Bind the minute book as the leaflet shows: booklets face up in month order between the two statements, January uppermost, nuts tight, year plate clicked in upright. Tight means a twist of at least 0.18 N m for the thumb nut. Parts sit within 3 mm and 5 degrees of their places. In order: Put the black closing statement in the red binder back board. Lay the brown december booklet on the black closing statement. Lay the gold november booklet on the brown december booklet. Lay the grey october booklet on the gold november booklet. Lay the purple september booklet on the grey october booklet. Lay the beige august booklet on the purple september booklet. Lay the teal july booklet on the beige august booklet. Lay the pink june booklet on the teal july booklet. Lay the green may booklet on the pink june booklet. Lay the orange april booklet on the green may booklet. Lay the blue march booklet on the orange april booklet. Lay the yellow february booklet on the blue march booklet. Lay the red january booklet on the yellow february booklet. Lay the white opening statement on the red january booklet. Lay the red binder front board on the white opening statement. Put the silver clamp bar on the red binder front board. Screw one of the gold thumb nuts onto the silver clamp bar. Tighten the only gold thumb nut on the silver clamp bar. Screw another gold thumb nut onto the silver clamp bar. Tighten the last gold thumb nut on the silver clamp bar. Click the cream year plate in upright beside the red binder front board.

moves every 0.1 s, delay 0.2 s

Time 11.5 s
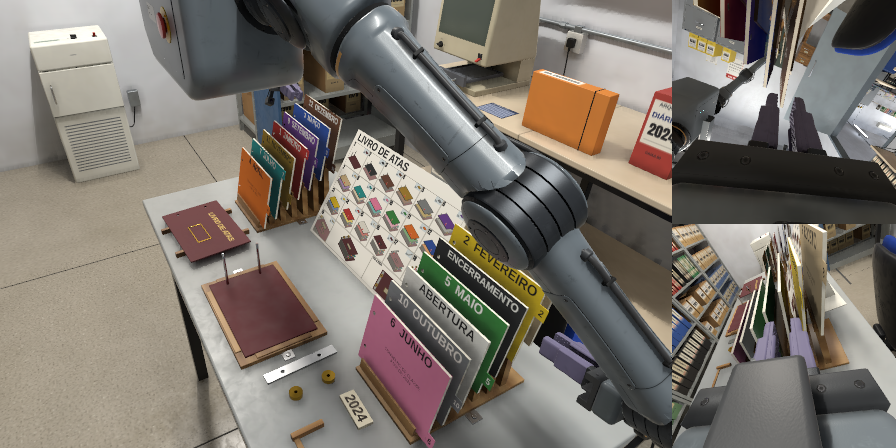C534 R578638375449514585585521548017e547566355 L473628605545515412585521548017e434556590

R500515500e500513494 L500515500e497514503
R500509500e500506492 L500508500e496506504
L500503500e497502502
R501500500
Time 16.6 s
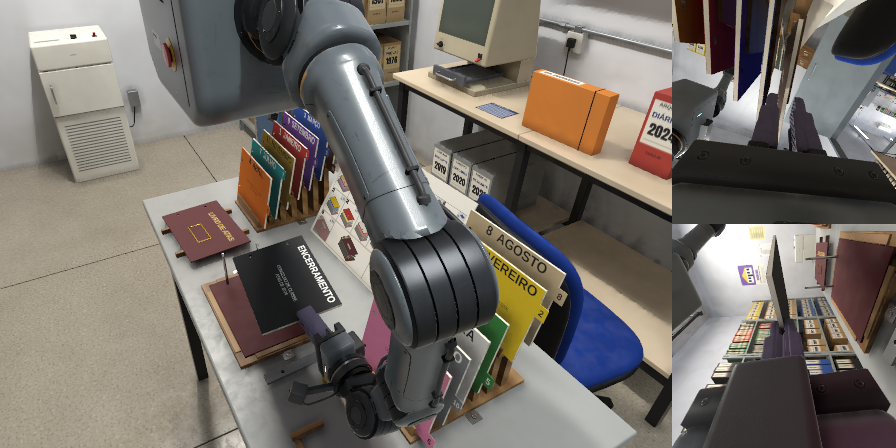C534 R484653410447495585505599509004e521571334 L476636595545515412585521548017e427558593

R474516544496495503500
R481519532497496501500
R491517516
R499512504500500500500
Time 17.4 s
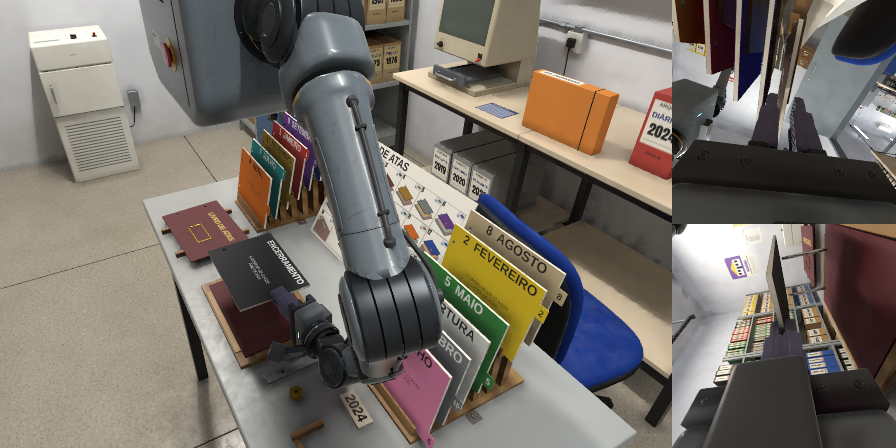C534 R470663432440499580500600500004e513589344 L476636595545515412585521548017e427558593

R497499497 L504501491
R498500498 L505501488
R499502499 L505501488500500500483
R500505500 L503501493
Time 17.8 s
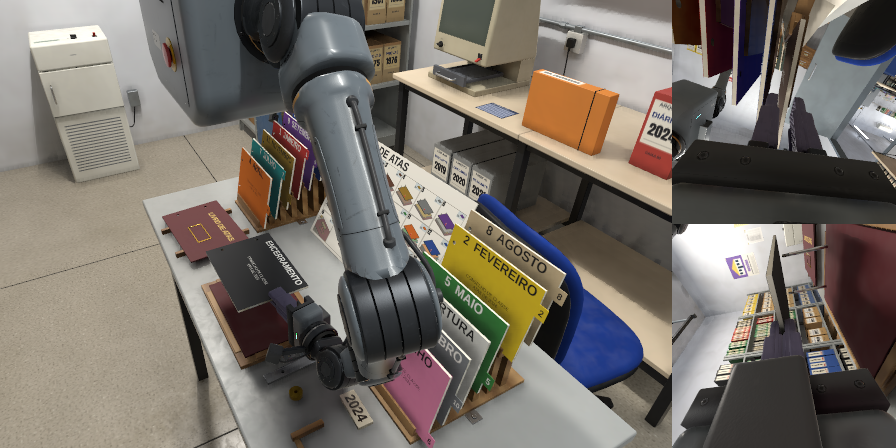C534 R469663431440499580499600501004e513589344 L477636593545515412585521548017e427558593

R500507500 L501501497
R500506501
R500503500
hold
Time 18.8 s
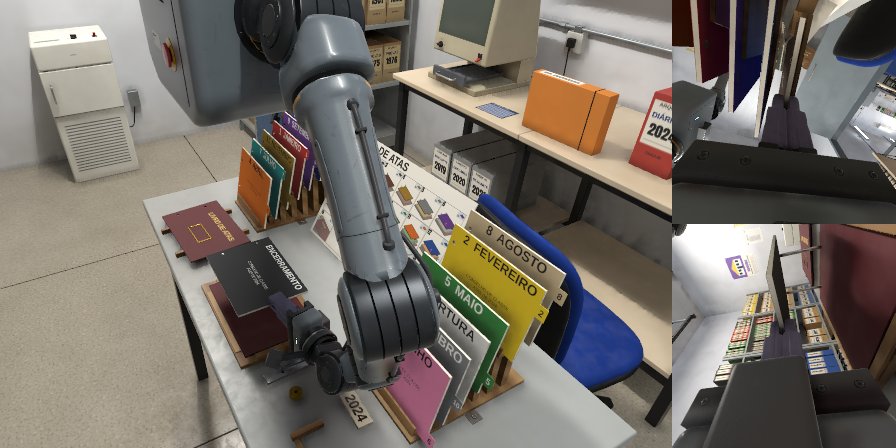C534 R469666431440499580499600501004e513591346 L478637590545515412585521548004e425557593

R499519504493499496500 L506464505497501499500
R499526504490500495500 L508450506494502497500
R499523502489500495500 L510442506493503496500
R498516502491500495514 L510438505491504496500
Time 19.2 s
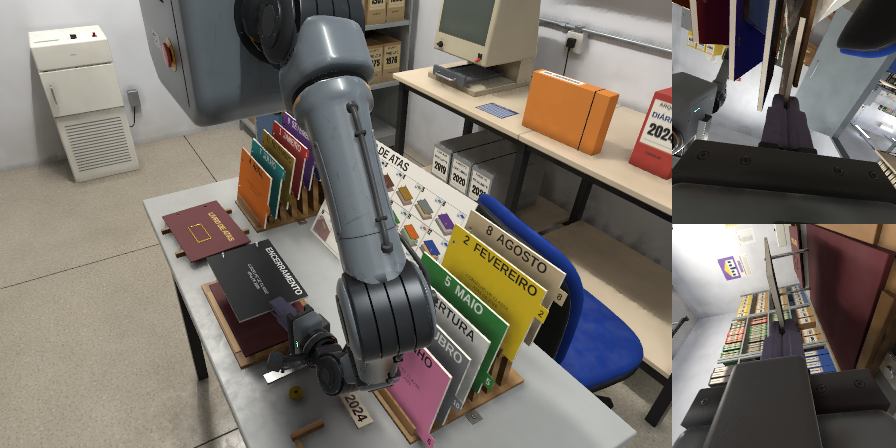C534 R469672432440504580502600496006e513592347 L480625591545512411586522546004e423551594

R498507502496500498513 L506438503490504496500
R499504502 L498445499489503497500e478487496
L479470488489502502500e463495492
L461499475490501508500e457500486
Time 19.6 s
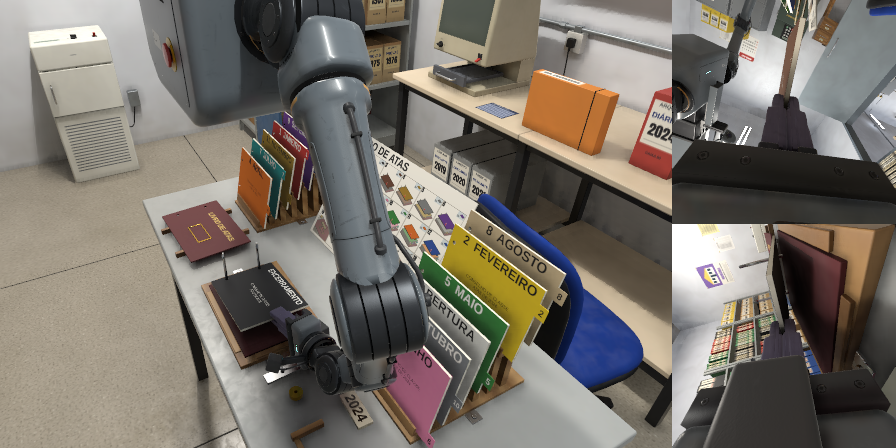C534 R469678432440515579507599486010e511593347 L484599592540499408589522539004e417540595

L453516469491499510500e460500485
R500500498499500499500 L453521468492499510500e468498486
R501502499497500498500 L455523469493499510500e476498489
R501504499494500496500 L455526469494499510500e483498492
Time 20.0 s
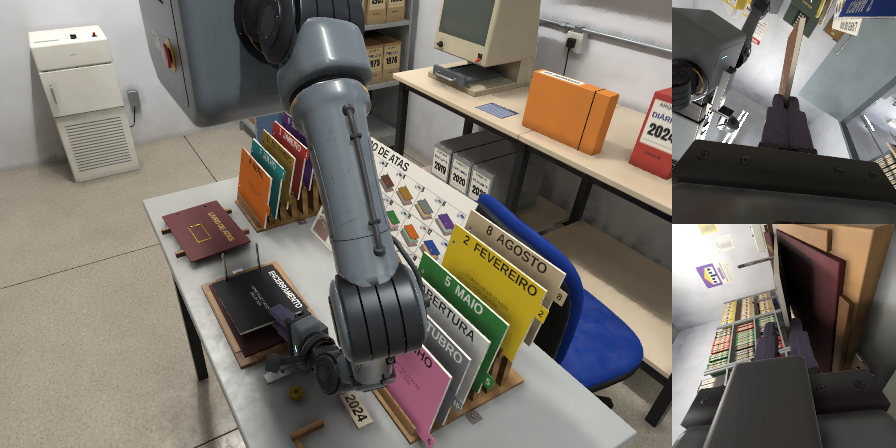C534 R469678433440515579507599486018e511593348 L467599581541491409586537535004e401539590

R501508500489500493500 L455527470494499511500e491499496
R503511499485500491500 L457527471493500511500
R509508493487500493500 L457526470493500510500
R515503484492501495500 L457525469494500510500
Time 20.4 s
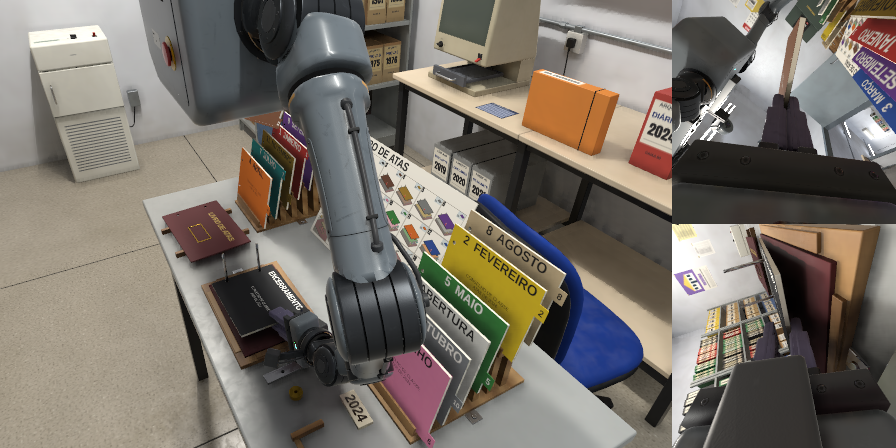C534 R469681432442530576514595473018e510590345 L447611568544489411578554531004e393537587

R519498474499501497500 L461527467494500512500e506509503
R520493469504500498500 L466529466493500513500e515517505
R520488469509501497500 L478525468493500512500e516522505
R518484472513501497500 L489521470495501511500e508522500
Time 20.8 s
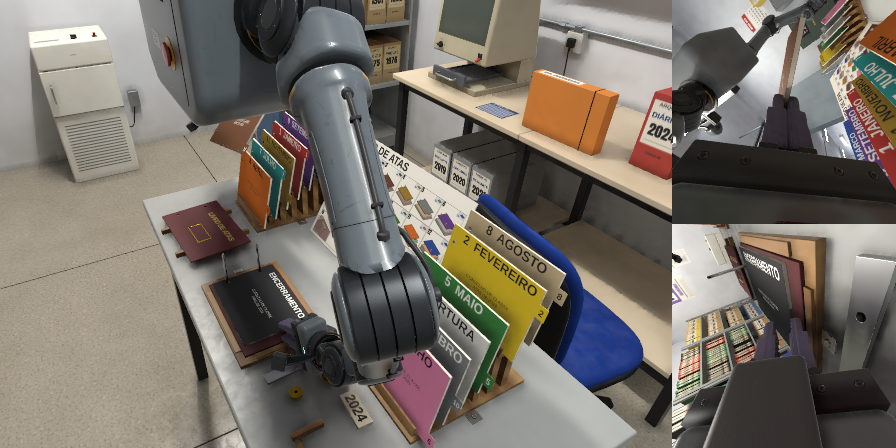C534 R475682424445540573520592465017e511584340 L429622554547488412567570526004e394539587

R515484473514501497500 L492521468495501511500e503524497
R515485474513501496500 L493522465494501512500
R515485474512501496500 L497523462493501513500
R515485474511501496500 L501519463493501513500
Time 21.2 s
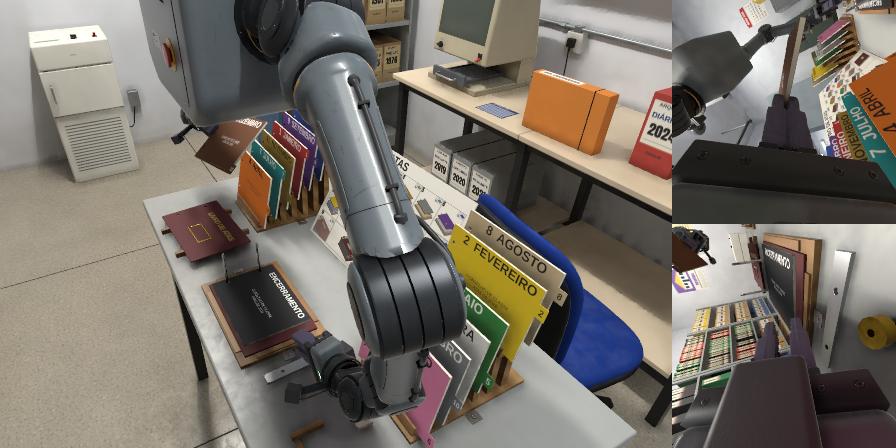C534 R483675411447529580525595482017e515577335 L424630544547490413556580521004e398546588

R514486476510501496500 L504516468495501511500
R516486474511501494500 L505515471495501511500
R523485466514500491500 L509520466494501513500
R531485458515499489500 L514525458494502515500
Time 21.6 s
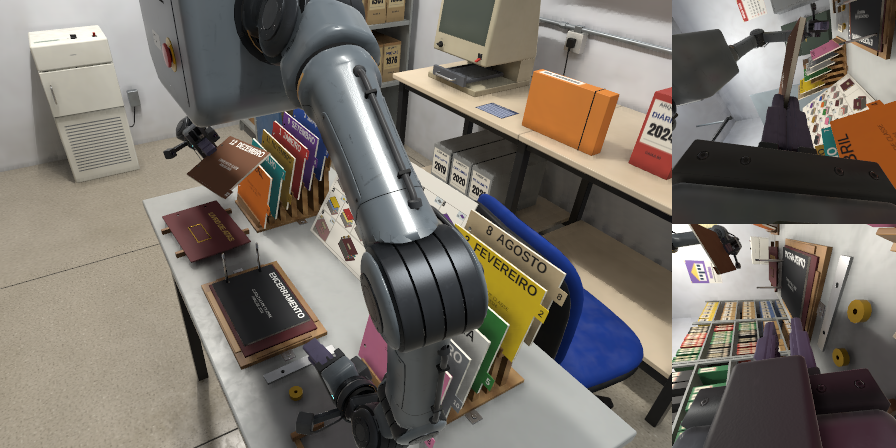C534 R489668400450519585531595497017e518572333 L424638529548491413541590513004e394557583

R537485453515499486500 L518526450494503516500
R539486452514499484500 L521523447495503515500
R540488451512498482500 L523518446497504512500
R541490451511498481500 L524514446498505510500
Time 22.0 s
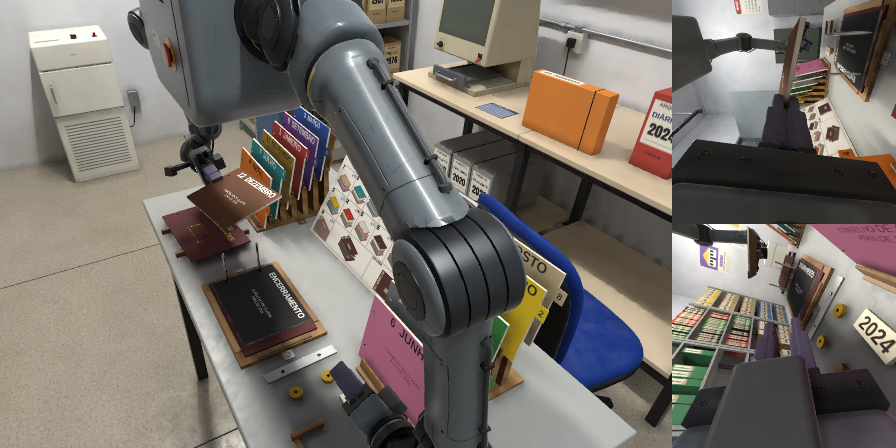C534 R503662381452510587549585518017e526569335 L430649510546495412519598504004e387569573

R546491454512498479500 L525511447499506508500
R550493462512497477500 L525511449500506506500
R556496485512496476500 L524514454500506505500
R558500507511495476500 L520517461499505504500
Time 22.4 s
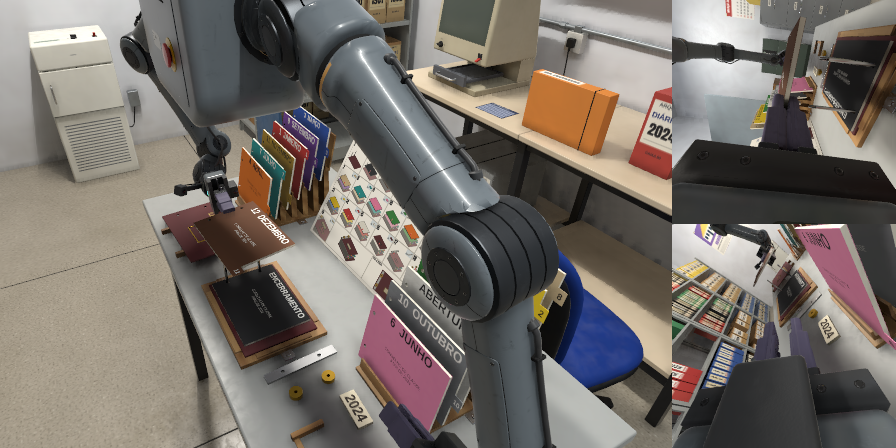C534 R523657360452509587571562533017e534568339 L440655486540499408505600501004e384580562

R550504522509495479500 L513517476
R537506527507496484500 L506515490500501501500
R523506523504498490500 L501509498
R515504514502499494500 L500503501
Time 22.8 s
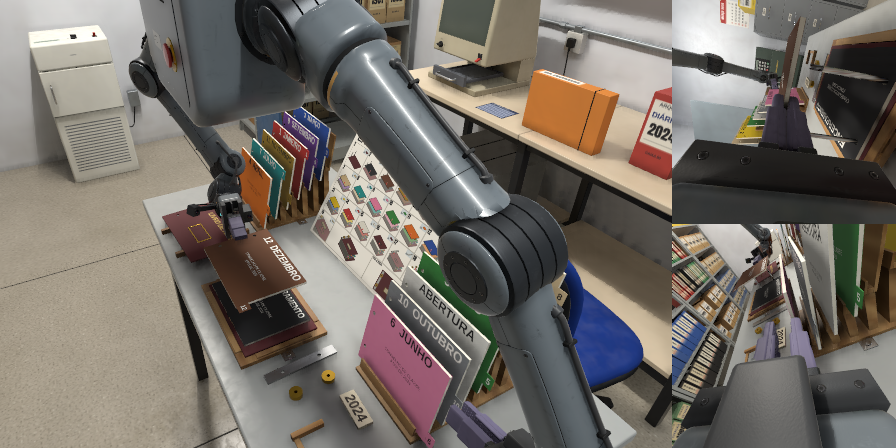C534 R546657362449513585584530546017e539572345 L448663471534500406500600500004e389592553

R508501506501500497500
L500500500
hold
hold
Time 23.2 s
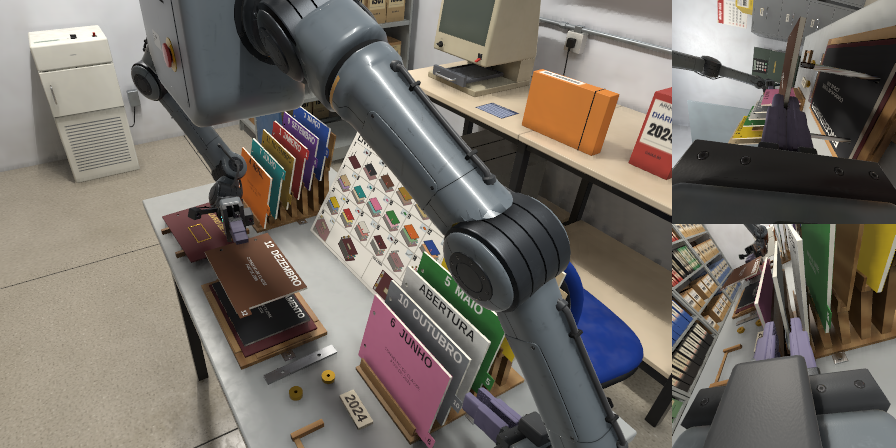C534 R551658368449514585585521548017e541573348 L448664471534501406499600501004e391594552

L501500500499499500500
L501502501
L501505500
L502507500
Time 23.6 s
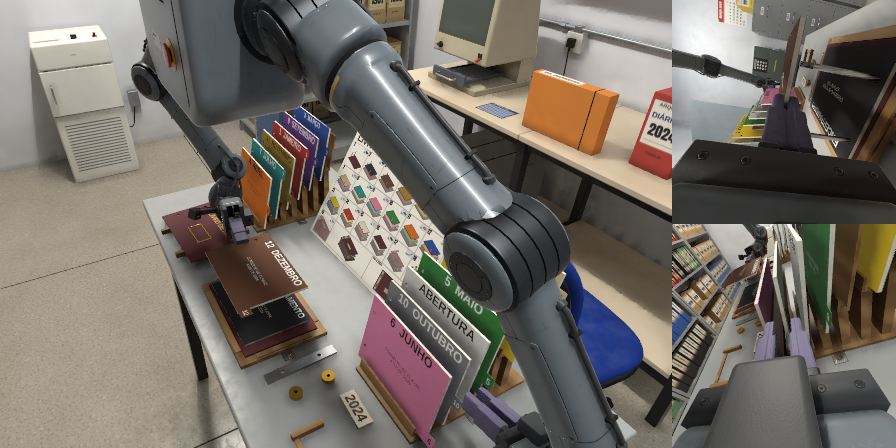C534 R551658368449514585585521548017e541573348 L448665471535501406499600501004e391594552

L501505500
hold
hold
hold
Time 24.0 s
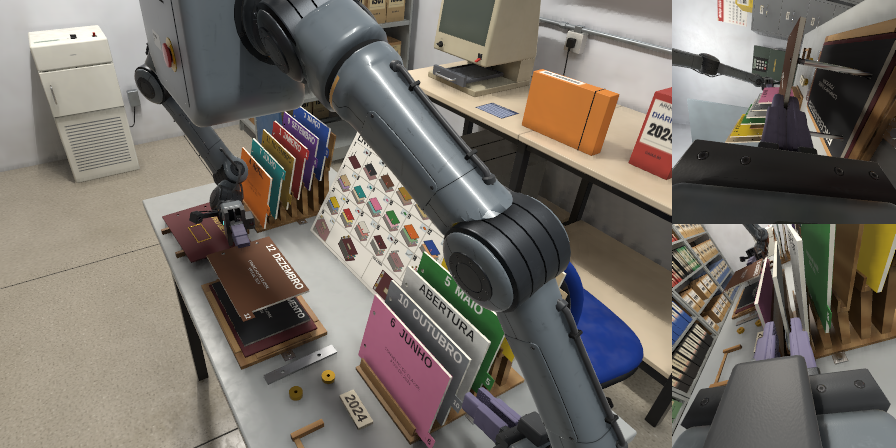C534 R551658368449514585585521547017e541573348 L449667471535501406499600501004e392596551

hold
L500504500502500501500
L500509501504500502500
L500515501507500504500
L501520501510500505500
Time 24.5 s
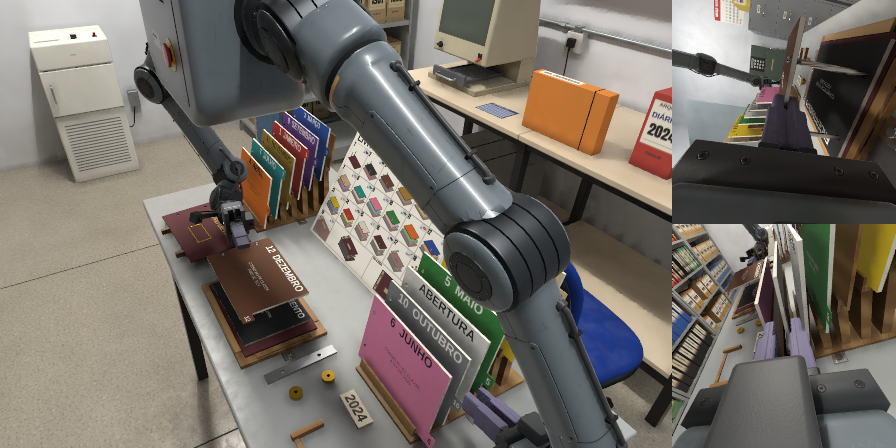C534 R551658368449514585585521547017e541573348 L449668471535504406498600503004e392596551

L500517500508500505500
L500511500506500503514
L500506500503500501513
hold
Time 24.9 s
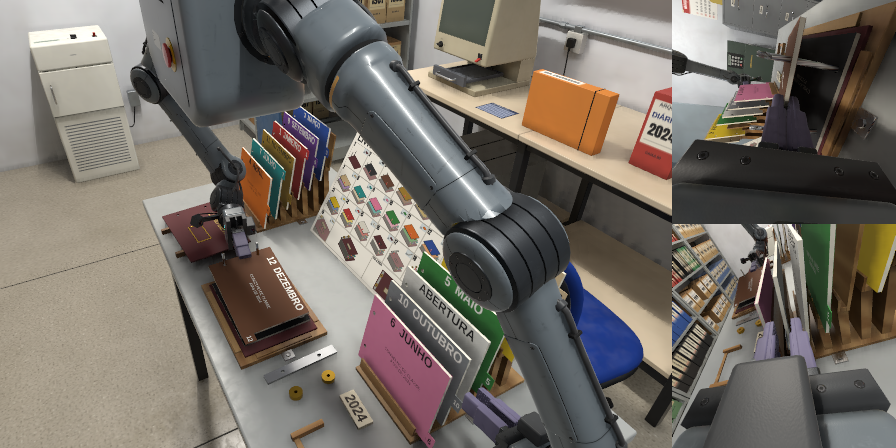C534 R551658368449514585585521547017e541573348 L448676472534517408491598515004e391595550

L500500500
L500500500500500500500
hold
hold
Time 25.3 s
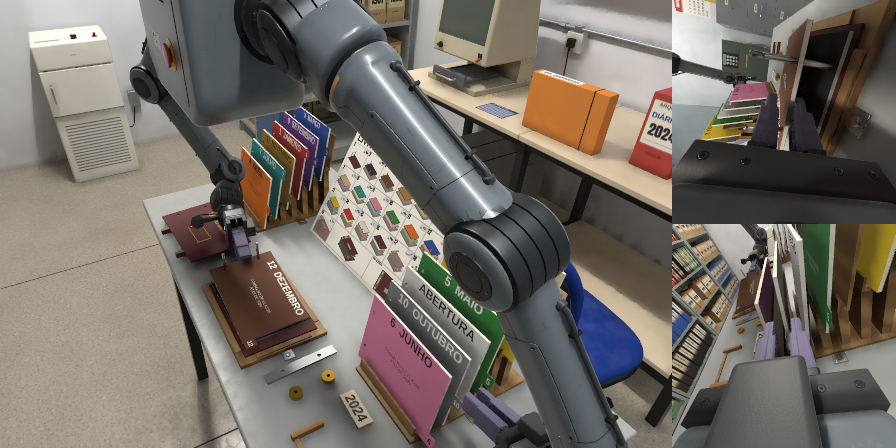C534 R551658368449514585585521547017e541573348 L449677472534519408491598517017e390595550

L500502499503500502500
L500505499506500504500
L500508498511500506500
L500510499514500508500
L497508506513500507500
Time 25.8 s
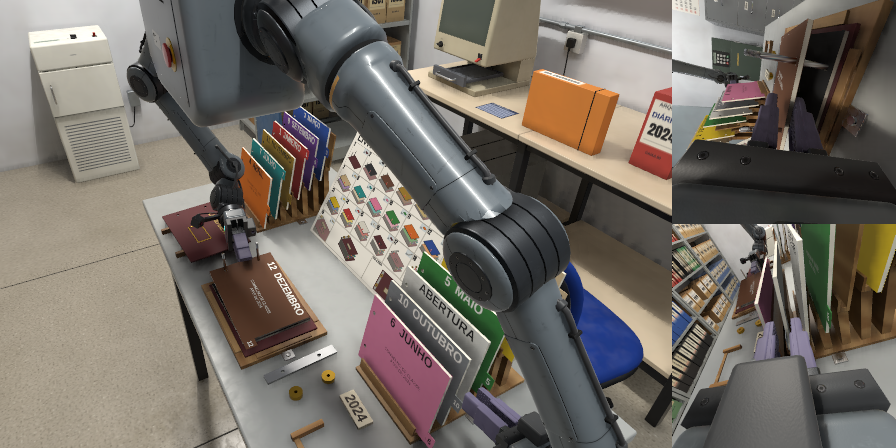C534 R551658368449514585585521547017e541573348 L448679471533527409487596524017e389594549

L493504515509500504500
L487497527503500498500
L481490536499499492500
L477484544496498485500
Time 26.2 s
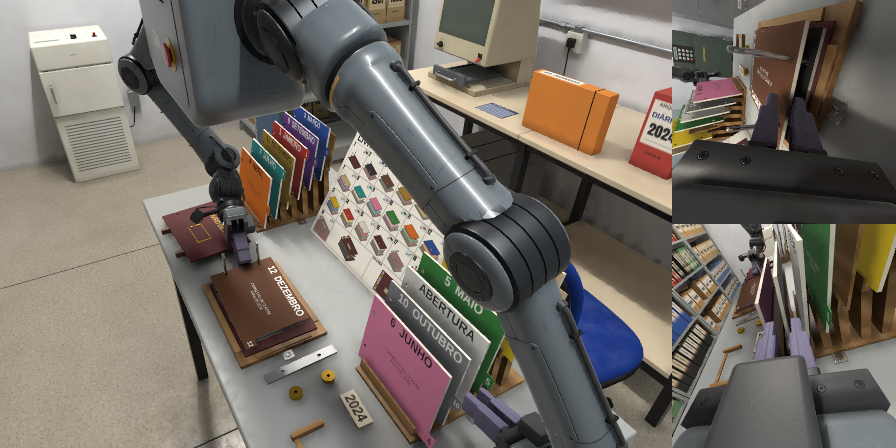C534 R551658367449514585585521547017e541573348 L447681476530543415480590539017e384590551

L473480548493498480500
L472478552494499478500
L472478554496499477500
R500500500 L473480555498500478500
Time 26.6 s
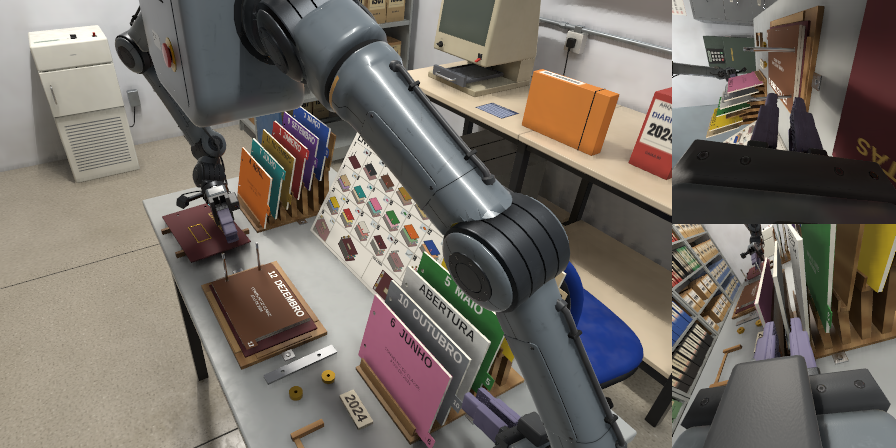C534 R551658368449514585585521548017e541573348 L436674495540529413501595532017e382580560

L474483556500500479500
L478486553502501481500
L482489548503501483500
L484491547505501484500
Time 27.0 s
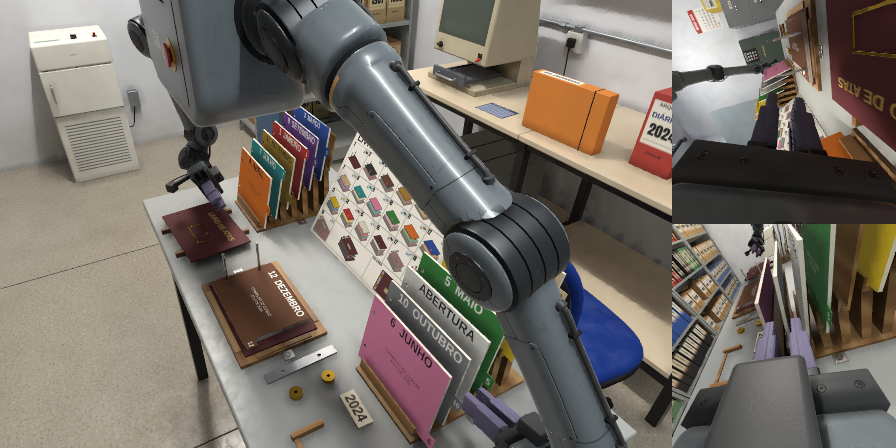C534 R551658368449514585585521548017e541573348 L425665520547514413531590531017e387573570

L484492550507501484500
L485491554509501484500
L487490557510502482500
L493490556511503481500
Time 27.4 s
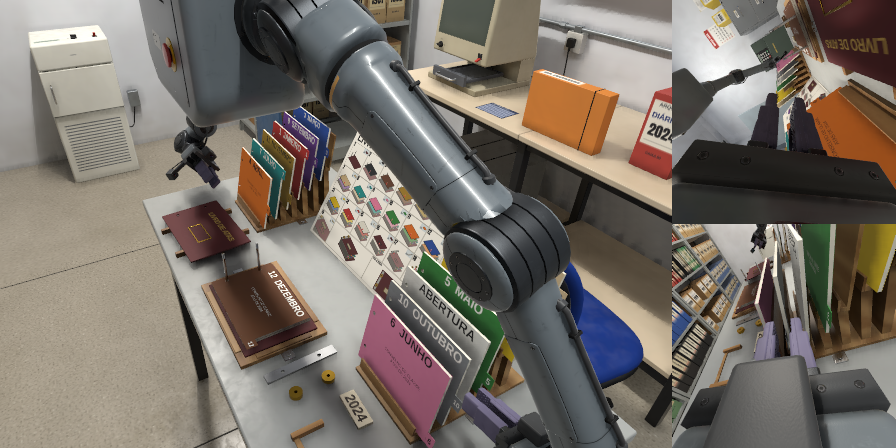C534 R551658367449514585585521547017e541573348 L418661541549510413552576538017e398571579

L511491552512503480500
L529494546512503480500
L544496536511504483500
L552498526510504486500
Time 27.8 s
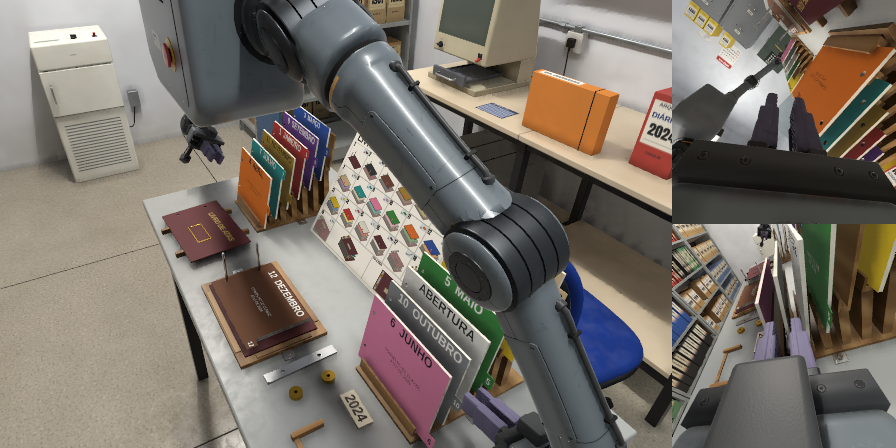C534 R551659368449514585585521548017e541573348 L419657566548511413573550547017e406568584

L549499519509503488500
L539501514507502491500
L525500510504501494500
L515499507503501496500
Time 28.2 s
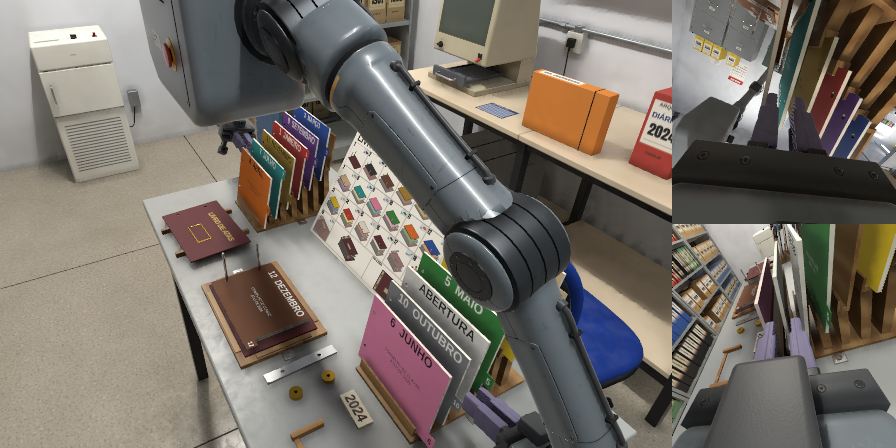C534 R551658368449514585585521548017e541573348 L440655577545514412584527547017e413567587

L507499503
L502500501
hold
hold
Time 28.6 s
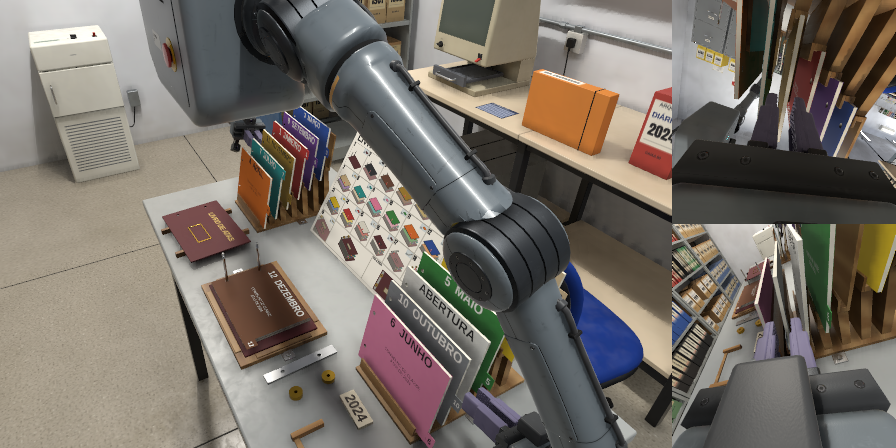C534 R551658368449514585585521548017e541573348 L446655579545515412586521547017e416567588

L503501495
L506501489
L508502487
L507502489500500500483
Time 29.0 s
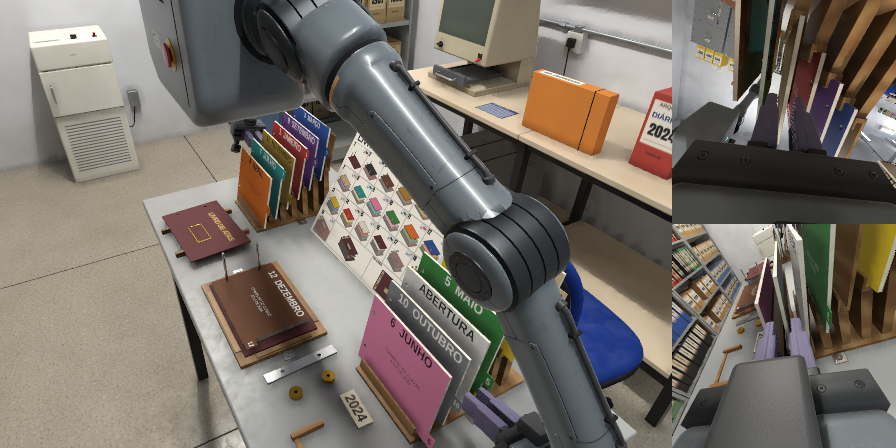C534 R551658368449514585585521547017e541573348 L447656578545515412586521547017e416567588

L505501493
L502501497
hold
hold
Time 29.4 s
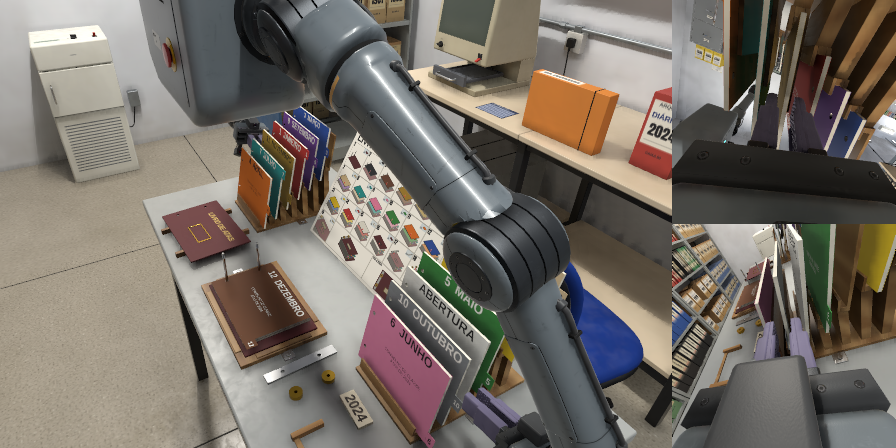C534 R551658368449514585585521547017e541573348 L449656573545514412586521547010e415566588

hold
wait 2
L501492501
L502482502
L504465505497500499500
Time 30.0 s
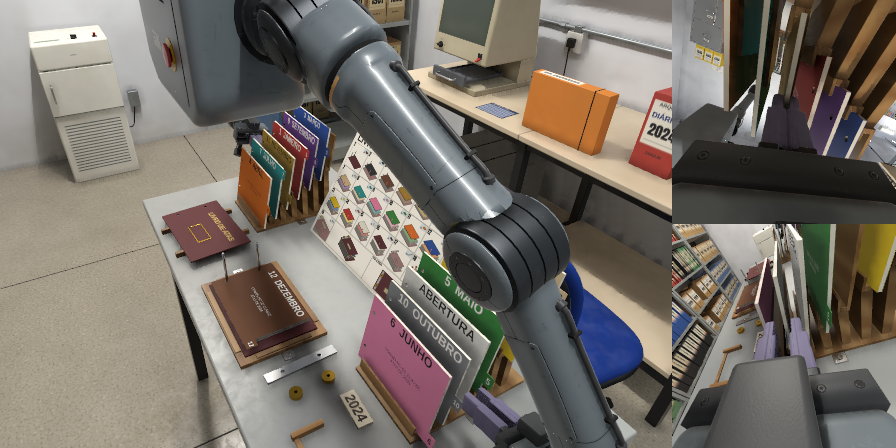C534 R551658368449514585585521547017e541573348 L449656573545515412586521547005e415566588

L507450506493501497500
L509441506491502495500
L510438505490502495500
L505438501488501496500
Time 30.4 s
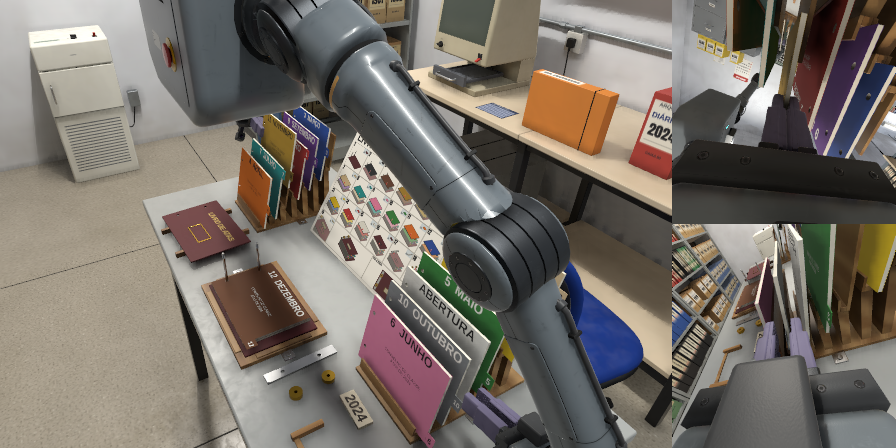C534 R551658368449514585585521547017e541573348 L452639575544509411587522545005e411555591

L497444495486501499500e468477490
L480470482486501506500e470488489
L464499470486501514500
L457515465487500518500
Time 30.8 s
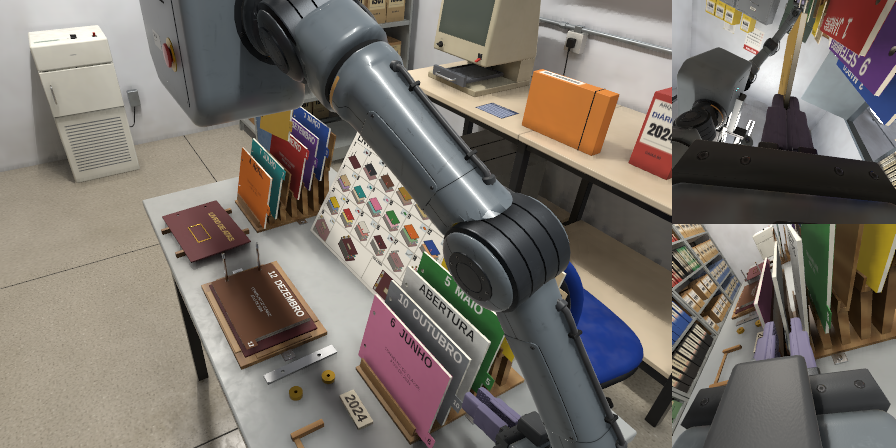C534 R551659368449514585585521548017e541573348 L452615574543492410588527539005e401541590

L456521466489501519500
L458524465489501519500e503509499
L464525464489501519500e507516500
L476525464491501518500
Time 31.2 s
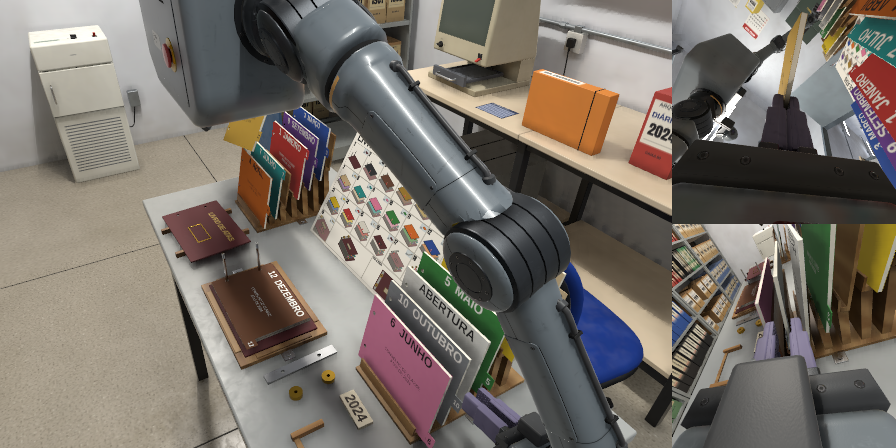C534 R551658368449514585585521547017e541573347 L434621559545488412576556531005e396540588

L484525464492501517500
L491522466492502516500
L499520468493502514500
L504518469494501512500
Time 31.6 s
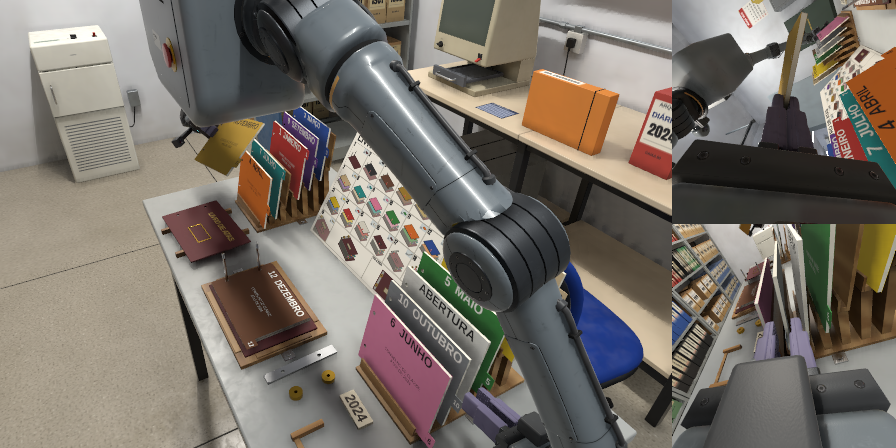C534 R551658368449514585585521547017e541573348 L423632544548489413558578522005e398549588

L505517469495501511500
L506517468495502512500
L509518465494502513500
L510518463494501513500
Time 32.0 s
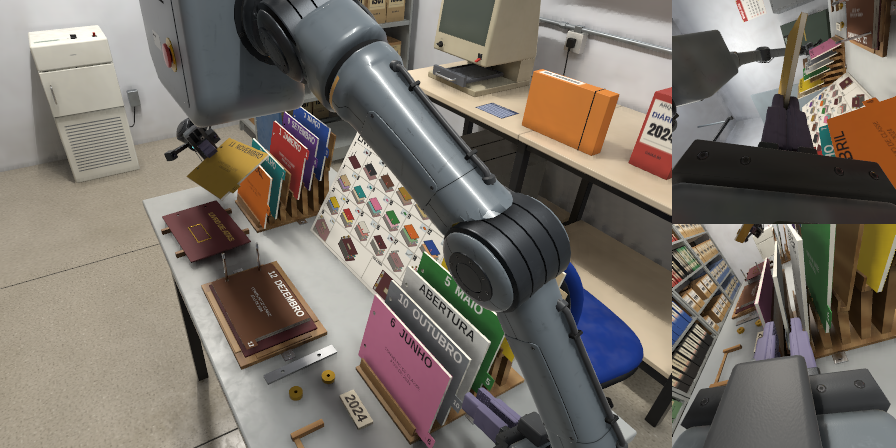C534 R551658368449514585585521547017e541573348 L424640530548491413542590514005e395559583

L513517458494502514500
L517518452495503514500
L521516448496504513500
L523512447497504511500
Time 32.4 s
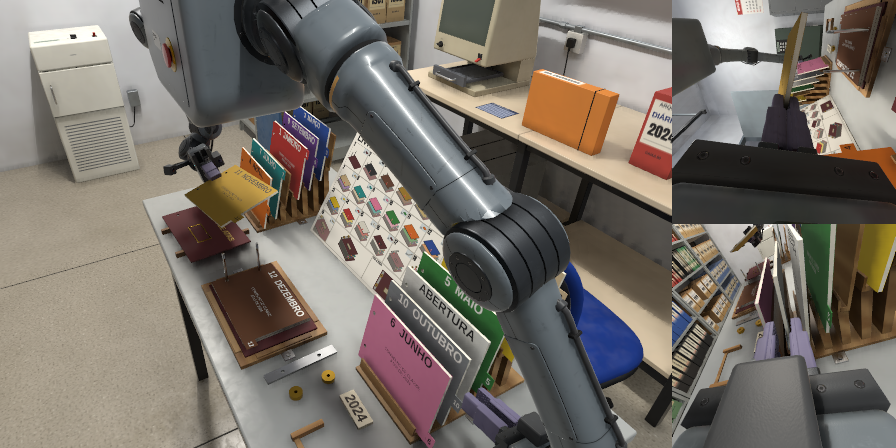C534 R551658368449514585585521547017e541573348 L429648512547494412522597505005e388569574

L525511449499505509500
L526512450500506508500
L526514451500506506500
L523518453499505505500
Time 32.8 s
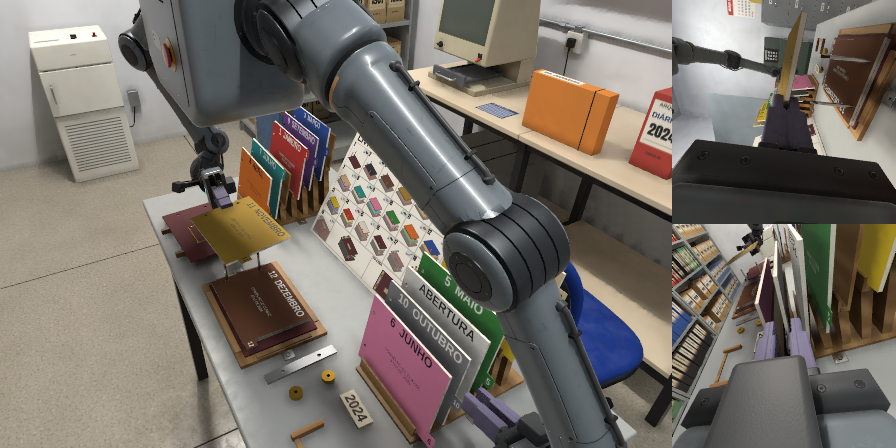C534 R551658368449514585585521547017e541573348 L439654489541499409506600501005e383579562

L516519465500504503500
L507518482500502501500
L502512496
L501505500
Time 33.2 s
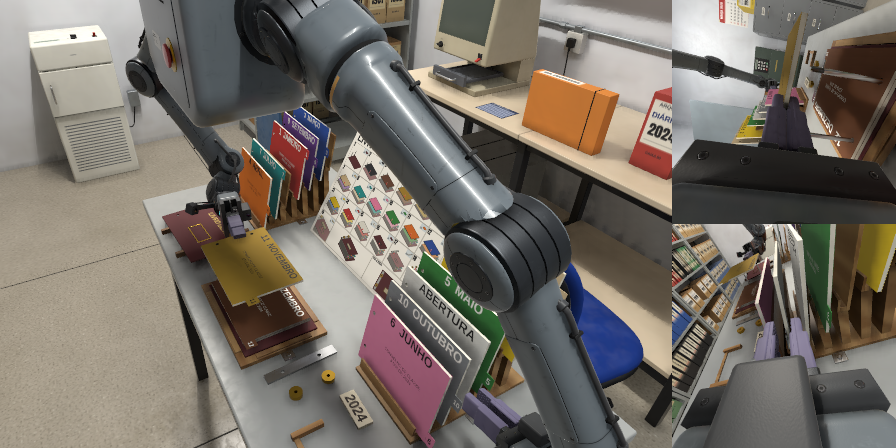C534 R551658367449514585585521547017e541573348 L447662471534501406500600501005e388592552

hold
hold
hold
L501499501
R498501504 L504498501
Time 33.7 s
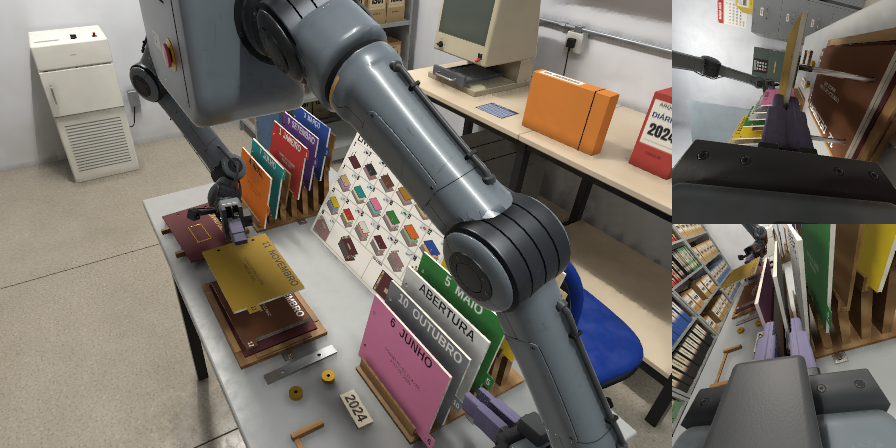C534 R551658368449514585585521547017e541573348 L448665471534501406499600501005e390594551

R495502509 L506499501
R492503515 L504500501
R490503519 L501502501
R491503516 L500505500
